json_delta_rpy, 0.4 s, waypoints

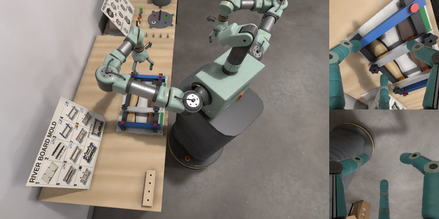R 334 -355 170, 0 0 -100, -29 -96 0, 64, tips 0 -40 147, 35 20 147, -35 20 146. L 463 186 183, 0 1 -100, -76 -65 0, 88, tips 0 52 147, 45 -26 147, -45 -26 147. Base. Camera -154 519 1002, 34 -27 -90, -65 -76 -1

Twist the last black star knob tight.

{"right": {"position": {"x": 0.0, "y": -0.3, "z": -0.1}, "thumb": {"thumb_x": 0.0, "thumb_y": -0.8, "thumb_z": -0.6}, "index": {"index_x": 0.4, "index_y": 0.1, "index_z": -0.2}, "middle": {"middle_x": -0.5, "middle_y": 0.4, "middle_z": 0.1}}, "left": {"position": {"x": -13.4, "y": -83.5, "z": 24.7}, "rotation": {"roll": -0.4, "pitch": 0.2, "yaw": 7.8}, "grip": 0.79, "thumb": {"thumb_x": 0.0, "thumb_y": 14.5, "thumb_z": 0.1}, "index": {"index_x": 12.9, "index_y": -7.4, "index_z": 0.1}, "middle": {"middle_x": -13.2, "middle_y": -7.2, "middle_z": 0.1}}, "base": {"forward": 0.2, "left": -0.2, "turn_left": 0.0}}
